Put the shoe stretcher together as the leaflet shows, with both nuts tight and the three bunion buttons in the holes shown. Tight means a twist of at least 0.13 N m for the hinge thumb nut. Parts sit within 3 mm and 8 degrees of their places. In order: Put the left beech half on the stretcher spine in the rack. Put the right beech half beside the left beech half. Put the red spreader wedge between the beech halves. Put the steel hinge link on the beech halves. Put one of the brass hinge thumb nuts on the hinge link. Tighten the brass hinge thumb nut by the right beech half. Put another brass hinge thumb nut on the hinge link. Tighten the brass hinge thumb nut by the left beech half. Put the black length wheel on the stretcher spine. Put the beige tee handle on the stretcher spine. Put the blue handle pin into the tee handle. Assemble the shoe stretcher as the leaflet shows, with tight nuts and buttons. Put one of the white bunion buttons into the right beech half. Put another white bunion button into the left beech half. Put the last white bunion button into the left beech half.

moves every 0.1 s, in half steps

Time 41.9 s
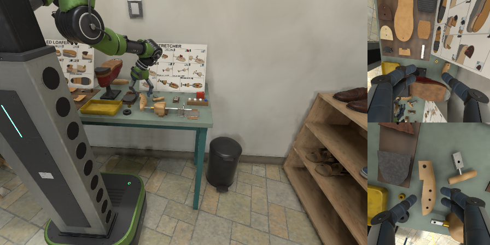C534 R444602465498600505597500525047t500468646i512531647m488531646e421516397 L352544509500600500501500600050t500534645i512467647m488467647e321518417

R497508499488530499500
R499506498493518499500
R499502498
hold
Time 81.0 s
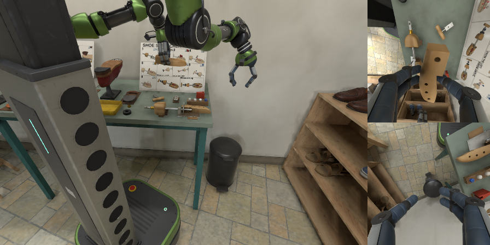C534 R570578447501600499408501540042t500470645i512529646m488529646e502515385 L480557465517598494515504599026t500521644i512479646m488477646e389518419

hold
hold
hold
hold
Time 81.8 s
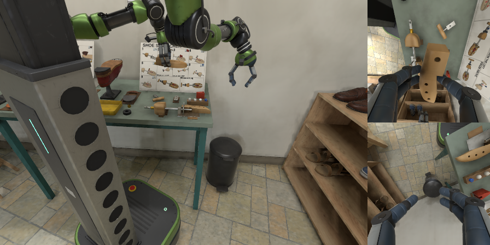C534 R569577447501600499408501540042t500470645i512529646m488529646e502515385 L481560464517598494514504599026t500521644i512479646m488477646e389518420

L523534465499496498500
L527538463499496498500
L526540461498496496500
L529540462
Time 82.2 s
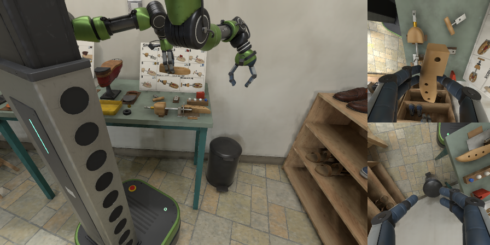C534 R569577447501600499408501540042t500470645i512529646m488529646e502515385 L486567457518598494512504599026t500521644i512479646m488477646e391518420

L529540462498498496500
L531540462499496498500
L529542462499496498500
L530542464499496498500
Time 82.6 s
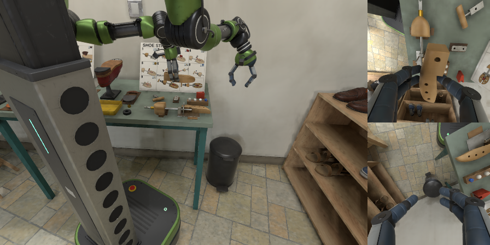C534 R569577447501600499408501540042t500470645i512529646m488529646e502515385 L492574451519598493510505599026t500521644i512479646m488477646e394518421

L532542465498498496500
L532542465498496496500
L533542467
L536540468499496498500
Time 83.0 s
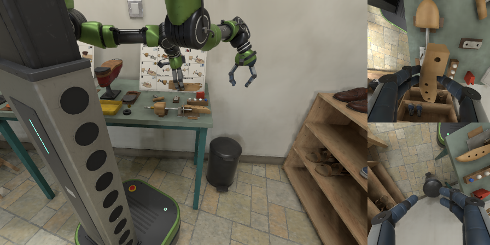C534 R569577447501600499408501540042t500470645i512529646m488529646e502515385 L498582445521598493508505600026t500521644i512479646m488477646e399518421

L536540468
L536540468498498496500
L535540471
L535540471
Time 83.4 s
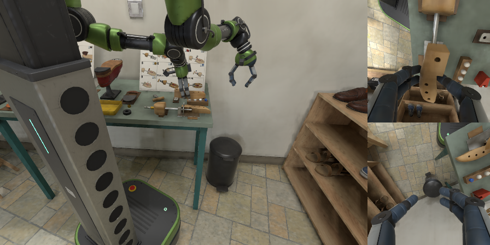C534 R569577447501600499408501540042t500470645i512529646m488529646e502515385 L505590439522597493507506600026t500521644i512479646m488477646e407517421

L535536475
L531532477500500500500
L527526481
L519518484
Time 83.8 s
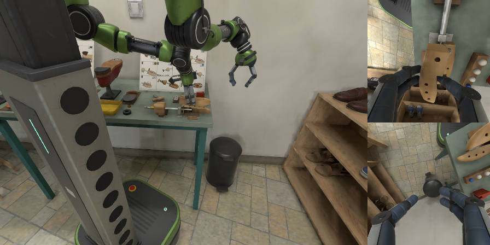C534 R569577447501600499408501540042t500470645i512529646m488529646e502515385 L511597435522597493507506600026t500521644i512479646m488477646e415516421

L511510490
hold
Lt500476491i500523490
hold
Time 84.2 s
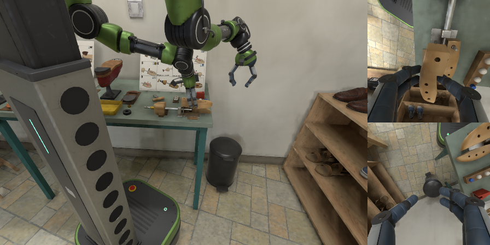C534 R569577447501600499408501540042t500470645i512529646m488529646e502515385 L513598434522597493507506600026t500521645i512479646m488477646e417515420

hold
L497498497
L496498495
L496500495
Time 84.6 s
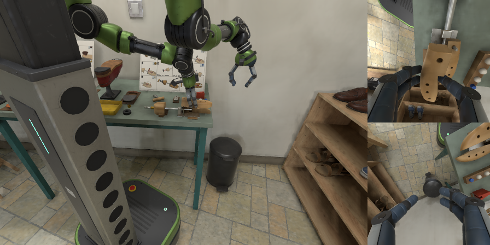C534 R569577447501600499408501540042t500470645i512529646m488529646e502515385 L512598434522597493507506600026t500522645i512480645m488478646e417515420

hold
L495502498t500474489
L496502500
L496504500
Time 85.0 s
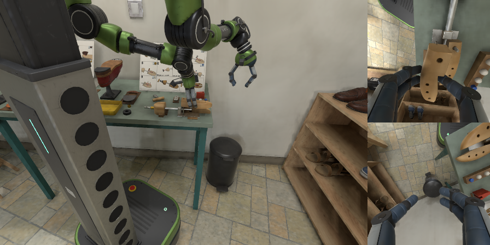C534 R569577447501600499408501540042t500470645i512529646m488529646e502515385 L512599433522597493507506600026t500522645i512480645m488478646e417515420

L497502499
L497502499
L499502498
L497504499i500521492
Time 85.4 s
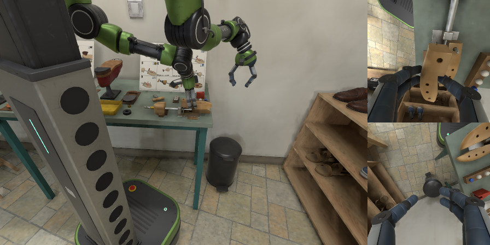C534 R569577447501600499408501540042t500470645i512529646m488529646e502515385 L512599433522597493507506600026t500522645i512480645m488478646e417515420

L497506499
L497506499
L497508499
L497508497
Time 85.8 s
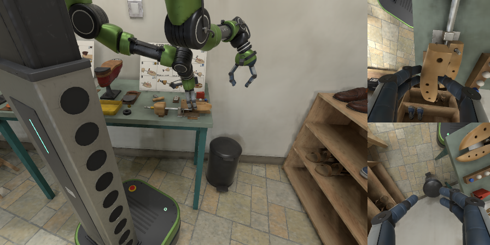C534 R569577447501600499408501540042t500470645i512529646m488529646e502515385 L512601433522597493507506600026t500522645i512480645m488478646e418515420

L497508499
L497508499
L496510500
L496510500
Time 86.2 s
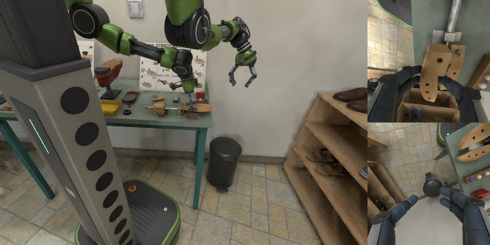C534 R569577447501600499408501540042t500470645i512529646m488529646e502515385 L512603433522597493507506600026t500522645i512480645m488478646e418515420

L498510501
L498510501
L497510499
L497510499
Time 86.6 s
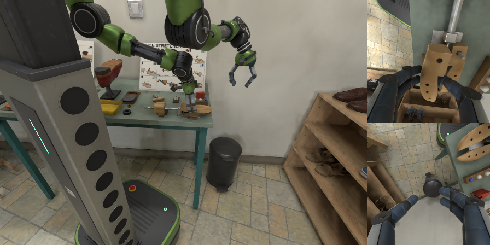C534 R569577447501600499408501540042t500470645i512529646m488529646e502515385 L512605433522597493507506600026t500522645i512480645m488478646e420514420

L497508499
L497506499
L497504499
L497504499
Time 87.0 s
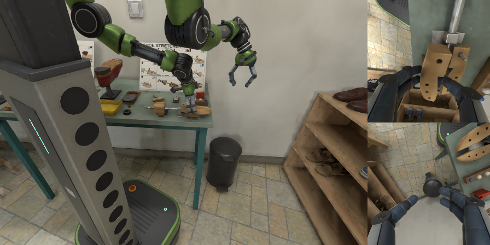C534 R569577447501600499408501540042t500470645i512529646m488529646e502515385 L512606433522597493507506600026t500522645i512480645m488478646e420514420

hold
L497498499
hold
hold
hold
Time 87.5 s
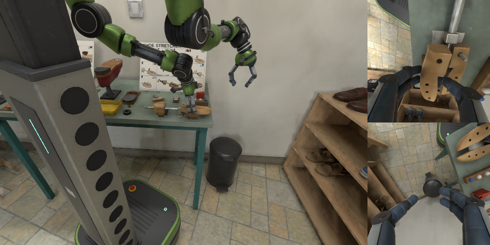C534 R569578447501600499408501540042t500470645i512529646m488529646e502515385 L512606433522597493507506600026t500522645i512480645m488478646e420514420

hold
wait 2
L498498501503498497500
L498498501506498493500
L498496501506498493500
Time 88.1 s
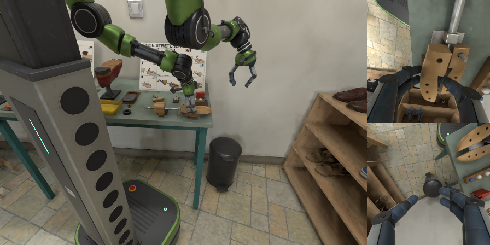C534 R569578447501600499408501540042t500470645i512529646m488529646e502515385 L512606433524597495506504600026t500522645i512480646m488478646e420514420

hold
L497498499
L498502501502500499500
hold
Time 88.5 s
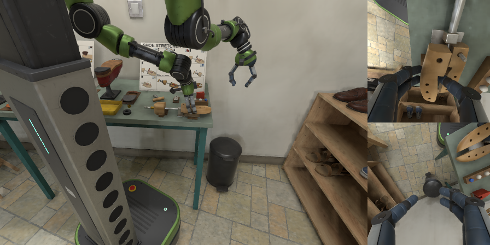C534 R569577447501600499408501540042t500470645i512529646m488529646e502515385 L512606433525597496506503600026t500522645i512480646m488478646e419514420

L496502502
L497502499
L497504499
hold
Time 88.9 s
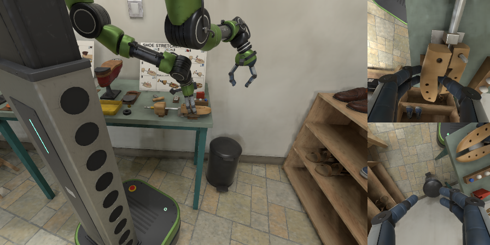C534 R569577447501600499408501540042t500470645i512529646m488529646e502515385 L512607434525597497505502600026t500522645i512480646m488478646e420514420

L497502499
hold
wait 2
Lt500482494i500513496m500516495
L498496496t500496499i500503499m500504499
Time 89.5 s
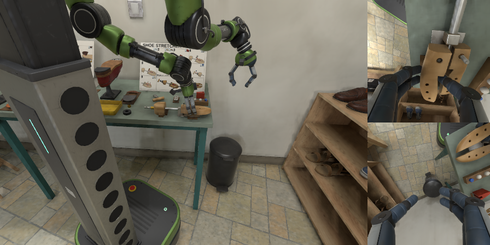C534 R569577447501600499408501540042t500470645i512529646m488529646e502515385 L512607434525597497506502600026t500522645i512480646m488478646e420514420

Lt500501500i500499500m500499500
Lt500502500i500498500m500498500
L497498499t500503500i500497500m500497500
hold
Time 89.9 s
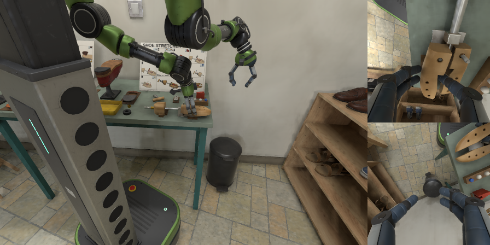C534 R569577447501600499408501540042t500470645i512529646m488529646e502515385 L512607433525597497506502600032t500525646i512477646m488476646e420514420

hold
Li500498500
hold
Lt500501500i500498501
hold
Lm500499500
L497494499
L498488501
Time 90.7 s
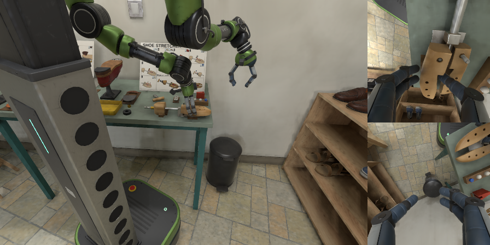C534 R569577447501600499408501540042t500470645i512529646m488529646e502515385 L512607433525597497506502600037t500528646i512474647m488474646e420514420

L497482499
L497478499
L497472499
L498470501501500502500
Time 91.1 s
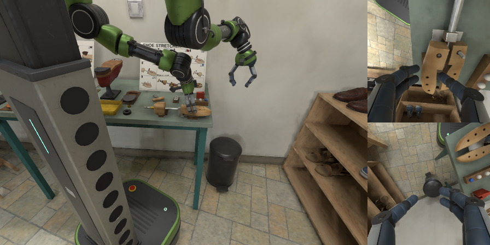C534 R569577447501600499408501540042t500470645i512529646m488529646e502515385 L512603433526597497506502600037t500528646i512474647m488473646e418515420

L495472503503500505500
L493476503502500508500
L491480504502500510500
L493484503502500508500
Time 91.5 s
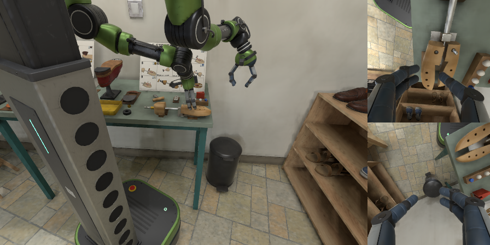C534 R569577447501600499408501540042t500470645i512529646m488529646e502515385 L511599434521598498506501600037t500528646i512474647m488473646e417515420

L495490503503500505500
hold
hold
hold
L496500502t500496500i500505500m500504500
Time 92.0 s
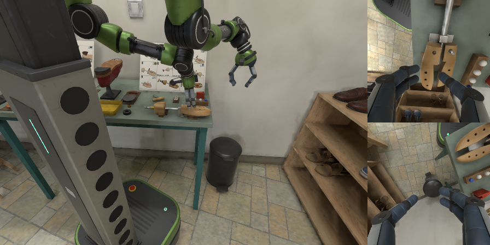C534 R569577447501600499408501540042t500470645i512529646m488529646e502515385 L511598434519598499506500600037t500528646i512474647m488473646e418515420

L495500504501500502500t500495500i500506500m500505500
L492500506500500504500t500495500
L489498510500500504500t500495500i500506500m500505500
L487498510501500506500t500495500i500506500m500505500
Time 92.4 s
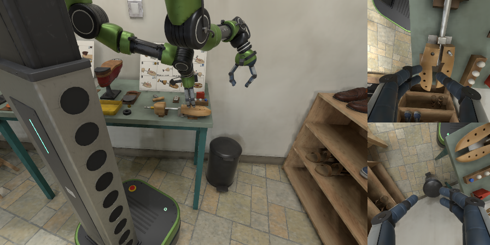C534 R569577447501600499408501540042t500470645i512529646m488529646e502515385 L510598435517599499506501600026t500522646i512480647m488478646e418515420

L485498511501500506500t500495500i500506500m500505500
L485498511501500506500t500495500i500506500m500505500
L485500511501500506500t500495500i500506500m500505500
L489500510t500495500i500506500m500505500
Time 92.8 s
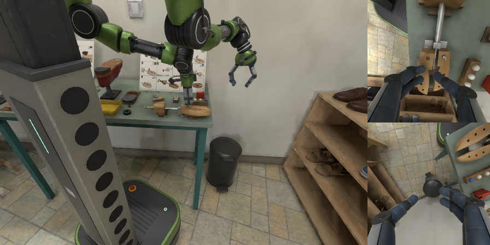C534 R569577447501600499408501540042t500470645i512529646m488529646e502515385 L507598438513599499506500600014t500516646i512486647m488484647e417515420

L493498508502500504500t500495500i500506500m500505500
Lt500495500i500506500m500505500
Lt500495500i500506500m500505500
Lt500495500m500505500
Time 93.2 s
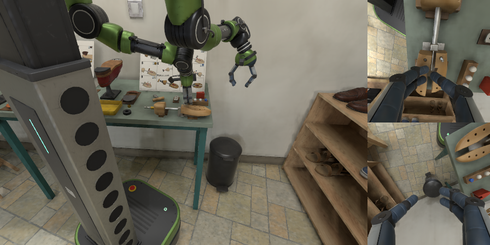C534 R569577447501600499408501540042t500470645i512529646m488529646e502515385 L507598439511599500506500600002t500511646i512493647m488489647e418515421

Lt500495500m500505500
Lt500496500m500505500
L497500499t500497499i500503499m500502499
L497502497t500494497i500505497m500504498
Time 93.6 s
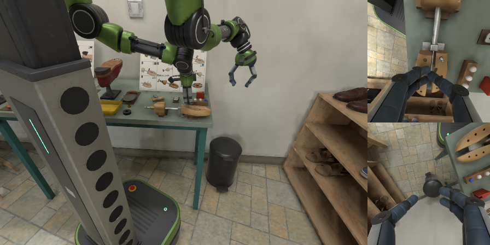C534 R569577447501600499408501540042t500470645i512529646m488529646e502515385 L507598439511599500506500600000t500506646i512495647m488494647e418515421

L497504495t500493497i500506497m500504498
L498506496t500492496i500507497m500506498
L499508498
L497508499m500505498
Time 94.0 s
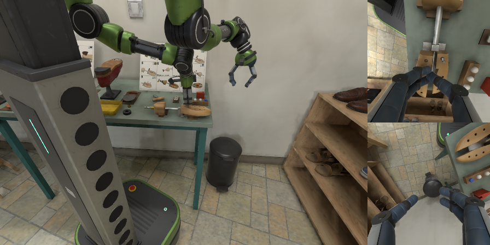C534 R569577447501600499408501540042t500470645i512529646m488529646e502515385 L507599438511599500506500600000t500504644i512497646m488496646e418515421

L497508499t500494497
L497506499i500505497m500504498
L497508499
L497508499i500506497
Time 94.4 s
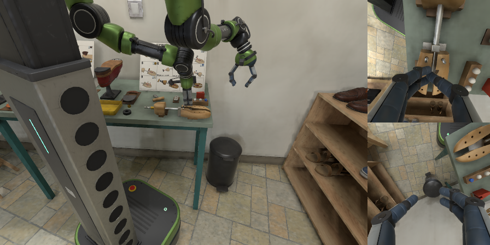C534 R569577447501600499408501540042t500470645i512529646m488529646e502515385 L507601438511599500506500600000t500504644i512497646m488496646e419514421

L497508499
L497506499
L496504500
L496506500
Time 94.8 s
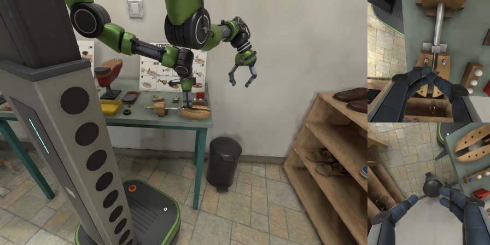C534 R569577447501600499408501540042t500470645i512529646m488529646e502515385 L507602438511599500506500600000t500504644i512497646m488496646e420514420

L497506499
L497506499
L500504500
L500504500
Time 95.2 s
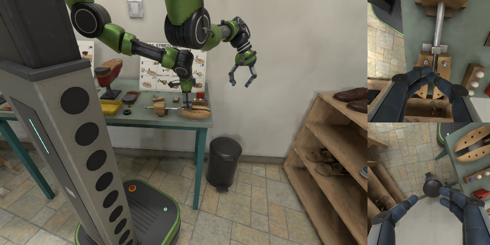C534 R569577447501600499408501540042t500470645i512529646m488529646e502515385 L507604438511599500506500600000t500504644i512497646m488496646e420514421

L500504500
L497506499
Li500508498
L497506499i500508498
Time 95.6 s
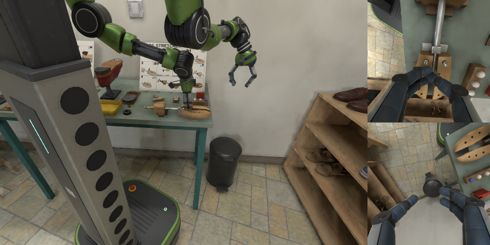C534 R569577447501600499408501540042t500470645i512529646m488529646e502515385 L507604438511599500506500600000t500504644i512498645m488496646e421514421

L496508500
L498500501
hold
hold
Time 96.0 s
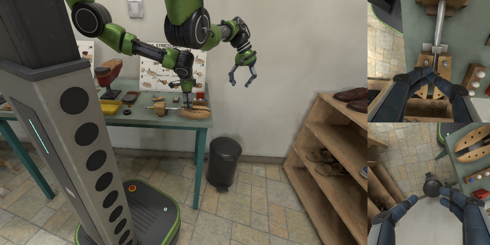C534 R569577447501600499408501540042t500470645i512529646m488529646e502515385 L507604438511599500506500600000t500504644i512498646m488496646e421514421

Lt500497498i500505498m500502499
hold
hold
Ri500501501
Rt500492503i500508503m500508503 L496500500t500496499
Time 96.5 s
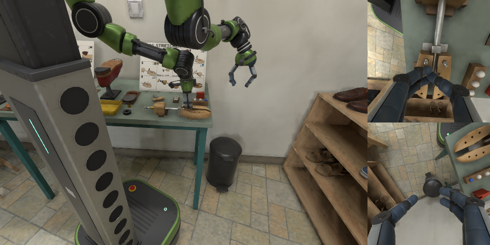C534 R569577447501600499408501540043t500470645i512530647m488529646e502515385 L507604438511599500506500600000t500505644i512498646m488496646e421514421

Rt500480504i500520504m500523504
Rt500464502i500536501m500532502
Rt500465499i500537498m500532499
Ri500527496m500526496
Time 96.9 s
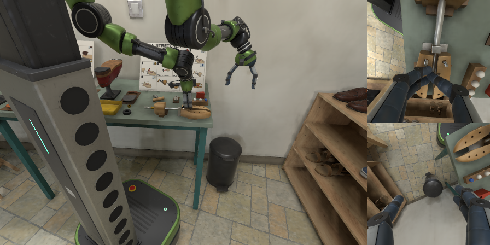C534 R569577447501600499408501540113t500434648i512566649m488562649e502515385 L507604438511599500506500600000t500505645i512498646m488496646e421514421

Rt500486497
hold
hold
hold
Rm500501500
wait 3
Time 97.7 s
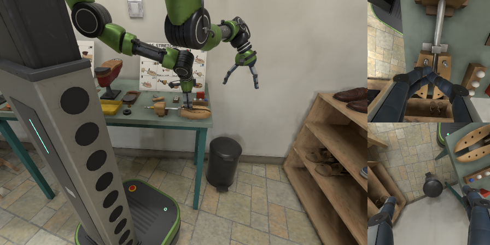C534 R569577447501600499408501540126t500425646i512573647m488574647e502515385 L507604438511599500506500600000t500505645i512498646m488496646e421514421

hold
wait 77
L497482499500498500500
L495462498500494500500
L492446497499482498500i500502498
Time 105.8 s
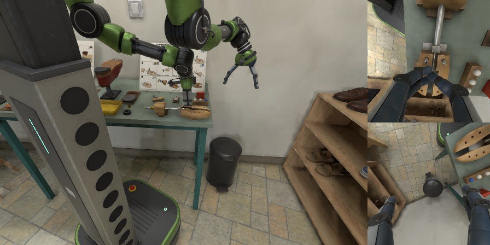C534 R569577447501600499408501540126t500425646i512573647m488574647e502515385 L507600438511599500503500600000t500505645i512498646m488496646e419514421

L483444501497470495500t500495498i500503498
L467456511494454492500t500494498m500503499
L454470519492442488500t500493496i500505497m500504498
L439484526492434488500i500506497m500505498
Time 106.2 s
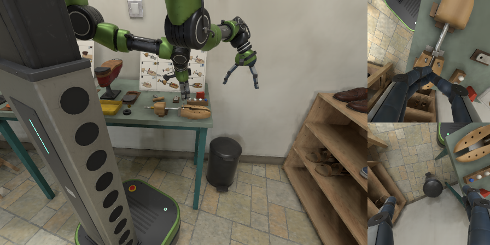C534 R569577447501600499408501540126t500425646i512573647m488574647e502515385 L501593440517599500474504597000t500504644i512497646m488496646e413516421

L434488528492432488500t500493496
L430488530492430488500t500492496i500507497m500506497
L429488528491432486500t500491496i500508496m500507497
L431486528491432486500t500490495
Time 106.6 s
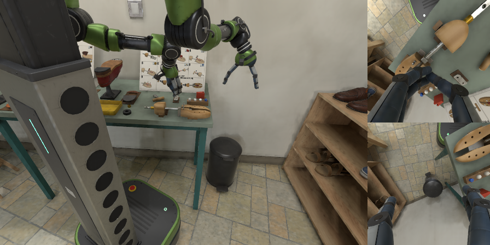C534 R569577447501600499408501540126t500425646i512573647m488574647e502515385 L489591445524597504437513577000t500503644i512498646m488497645e404518422

L436484528492432488500t500490495i500509496m500508497
L438484524492432488500t500489494i500510495m500508496
L440484523492432488500t500488494m500509496
L439484521492432488500i500511495
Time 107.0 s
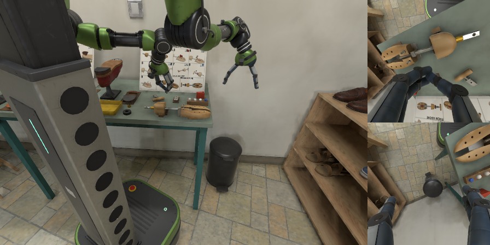C534 R569577447501600499408501540126t500425646i512573647m488574647e502515385 L478588450529595511412522543000t500502643i512498646m488497645e395518421

L439484520492432488500t500487493m500510495
L439486520492430488500t500487493i500512494
L439486521490430489500t500486492m500511495
L440484523490432489500t500485491i500513493m500511494
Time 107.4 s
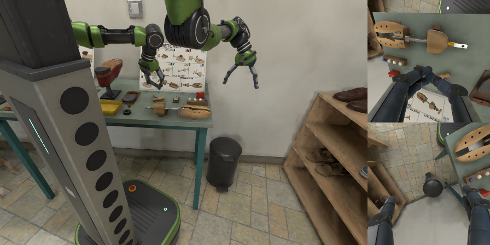C534 R569577447501600499408501540126t500425646i512573647m488574647e502515385 L468585454530594518405530501000t500502643i512498646m488497645e387518419

L442484522492432488500m500512494
L442484522492432488500t500484491i500514493
L442486522492432488500t500484490i500514492m500513493
L440484523490432489500t500483490i500515492
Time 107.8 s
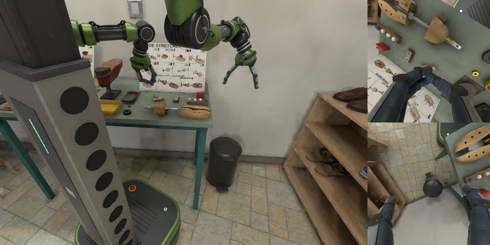C534 R569577447501600499408501540126t500425646i512573647m488574647e502515385 L457583459527593526415536460000t500501643i512499645m488498645e380518415

L440482523490432489500m500514493
L438482522490430489500t500482489i500516491m500514492
L438482524491430491500m500515492
L441482525491432491500t500481488i500517491
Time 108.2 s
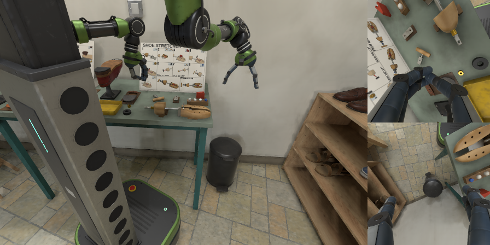C534 R569577447501600499408501540126t500425646i512573647m488574647e502515385 L447579463521593531443537427000t500501643i512499645m488498645e375516409

L444482526491432491500i500517490m500516491
L444482526491432491500t500480487i500518490
L441482525491432491500m500517491
L440482523491432491500
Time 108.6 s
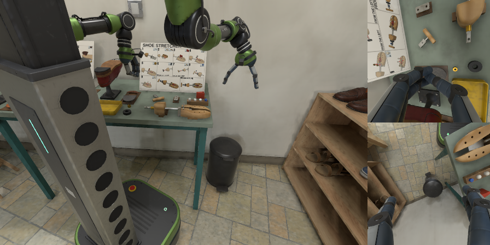C534 R569577447501600499408501540126t500425646i512573647m488574647e502515385 L436576468513594532481534408000t500501642i512499645m488498645e375515403

L443480524490430492500t500480487
L443480524490430492500
L440480523490432492500
L438480524490432492500
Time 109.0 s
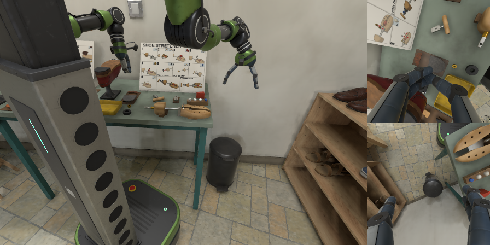C534 R569577447501600499408501540126t500425646i512573647m488574647e502515385 L426573473505595529523527407000t500500642i512499645m488498645e379515397

L437480527490432492500
L438480529490432492500
L440480528488432492500
L439482526488432492500
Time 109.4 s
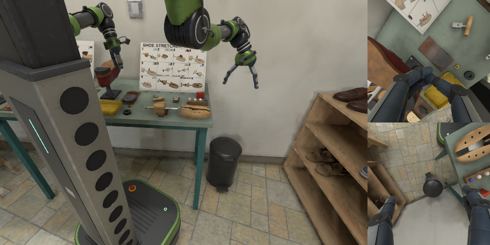C534 R569577447501600499408501540126t500425646i512573647m488574647e502515385 L415569478499597522561518423000t500500642i512500645m488498645e385515395

L437482527488432492500
L437480525487432491500
L437478525487432491500
L437478525485432492500
